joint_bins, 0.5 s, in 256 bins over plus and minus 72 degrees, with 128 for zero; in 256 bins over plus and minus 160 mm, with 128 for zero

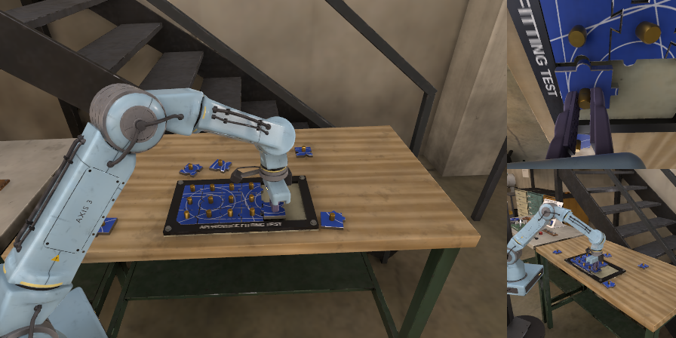R joints -6 39 -11 83 -11 69 3, 640 -12 45, 0 0 -100, 50 87 0, 13. Torso joints 450. Base. Camera 178 -485 594, 54 63 -56, 75 -66 -3

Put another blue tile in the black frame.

128 128 128 130 129 126 128 1 128 128 128 128
